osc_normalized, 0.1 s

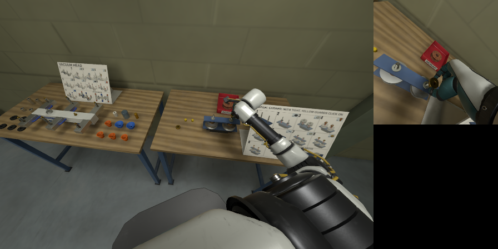R 443 -483 157, 0 0 -100, 86 -50 0, 15, tips 15 26 124, 15 66 125, 7 45 62, -11 43 56, -22 42 51. Base. Head -22 50. Camera 63 -35 692, 60 -24 -77, -37 -93 0

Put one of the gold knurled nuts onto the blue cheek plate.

[0.006, 0.003, -0.005, 0.000, 0.000, 0.000, 1.00, 0.000, 0.000, 0.000, 0.000, 0.000, 0.000, 0.000, 0.000, 0.000, 0.000, 0.000, 0.000, 0.000, 0.000, 0.000, 0.000, 0.000, 0.000, 0.000, 0.000]
